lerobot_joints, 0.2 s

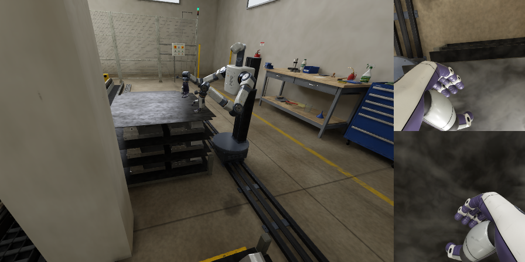R joints 47 43 -35 102 -111 99 -19, 575 -204 817, 42 70 -59, -30 -50 -81, 43, tips 15 18 124, 21 76 126, 4 76 125, -12 76 122, -28 79 109. L joints 41 33 -22 101 58 -110 155, 577 205 815, 42 -69 -59, 30 -51 81, 42, tips 15 -18 124, 21 -76 125, 4 -76 125, -12 -76 122, -27 -78 109. Torso joints 549. Base. Camera 1031 1516 1315, -31 -83 -47, -94 33 4
{"right_j1.pos": 47.4, "right_j2.pos": 42.7, "right_j3.pos": -35.5, "right_j4.pos": 101.9, "right_j5.pos": -111.3, "right_j6.pos": 99.2, "right_j7.pos": -19.1, "right_grip.pos": 44, "right_thumb_x.pos": 15.0, "right_thumb_y.pos": 18.2, "right_thumb_z.pos": 124.1, "right_index_x.pos": 21.2, "right_index_y.pos": 75.8, "right_index_z.pos": 125.8, "right_middle_x.pos": 3.9, "right_middle_y.pos": 75.8, "right_middle_z.pos": 125.1, "right_ring_x.pos": -12.3, "right_ring_y.pos": 76.0, "right_ring_z.pos": 121.6, "right_little_x.pos": -27.7, "right_little_y.pos": 78.6, "right_little_z.pos": 109.3, "left_j1.pos": 40.9, "left_j2.pos": 32.7, "left_j3.pos": -22.0, "left_j4.pos": 101.2, "left_j5.pos": 57.9, "left_j6.pos": -109.5, "left_j7.pos": 155.0, "left_grip.pos": 44, "left_thumb_x.pos": 15.3, "left_thumb_y.pos": -18.3, "left_thumb_z.pos": 124.0, "left_index_x.pos": 21.5, "left_index_y.pos": -75.9, "left_index_z.pos": 125.2, "left_middle_x.pos": 4.0, "left_middle_y.pos": -75.7, "left_middle_z.pos": 125.5, "left_ring_x.pos": -12.3, "left_ring_y.pos": -75.8, "left_ring_z.pos": 121.9, "left_little_x.pos": -27.5, "left_little_y.pos": -78.5, "left_little_z.pos": 109.3, "t1.pos": 549.2, "forward.pos": 0.0, "left.pos": 0.0, "turn_left.pos": 0.0}

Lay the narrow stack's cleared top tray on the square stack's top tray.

{"right_j1.pos": 47.3, "right_j2.pos": 42.8, "right_j3.pos": -35.4, "right_j4.pos": 102.0, "right_j5.pos": -111.2, "right_j6.pos": 99.2, "right_j7.pos": -19.1, "right_grip.pos": 45, "right_thumb_x.pos": 15.0, "right_thumb_y.pos": 18.1, "right_thumb_z.pos": 124.1, "right_index_x.pos": 21.3, "right_index_y.pos": 75.7, "right_index_z.pos": 125.3, "right_middle_x.pos": 3.9, "right_middle_y.pos": 76.2, "right_middle_z.pos": 125.0, "right_ring_x.pos": -12.2, "right_ring_y.pos": 76.1, "right_ring_z.pos": 121.6, "right_little_x.pos": -27.8, "right_little_y.pos": 78.4, "right_little_z.pos": 109.3, "left_j1.pos": 40.9, "left_j2.pos": 32.7, "left_j3.pos": -22.0, "left_j4.pos": 101.4, "left_j5.pos": 57.9, "left_j6.pos": -109.6, "left_j7.pos": 155.1, "left_grip.pos": 44, "left_thumb_x.pos": 15.3, "left_thumb_y.pos": -18.4, "left_thumb_z.pos": 124.1, "left_index_x.pos": 21.5, "left_index_y.pos": -75.9, "left_index_z.pos": 125.2, "left_middle_x.pos": 4.0, "left_middle_y.pos": -75.9, "left_middle_z.pos": 125.5, "left_ring_x.pos": -12.3, "left_ring_y.pos": -75.9, "left_ring_z.pos": 121.8, "left_little_x.pos": -27.2, "left_little_y.pos": -78.3, "left_little_z.pos": 108.8, "t1.pos": 549.2, "forward.pos": -1.6, "left.pos": -42.8, "turn_left.pos": -1.3}
